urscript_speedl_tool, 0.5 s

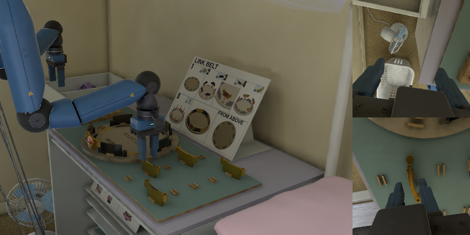R -74 573 1229, 0 100 0, 82 0 57, 30. L -507 525 1856, 0 100 0, 57 0 -82, 94. Base. Camera 648, 1 34 94, 100 -2 0

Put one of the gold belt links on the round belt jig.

speedl(in_tool([-0.001, -0.001, 0.013, 0.00, 0.01, 0.00]), a=5) # right
rq_move(173) # right
speedl(in_tool([0.000, 0.000, 0.000, 0.00, 0.00, 0.00]), a=5) # left
rq_move(0) # left
set_base([0.000, 0.000, 0.000])
